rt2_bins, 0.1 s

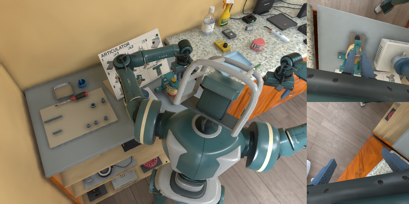R 384 -290 288, 0 0 -100, 0 100 0, 110. L 449 144 211, -1 0 -100, -68 74 0, 15. Base. Camera -407 80 1119, 58 15 -80, 25 -97 1

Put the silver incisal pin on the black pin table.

0 128 128 128 128 128 128 0 128 128 116 128 128 128 255 128 128 128
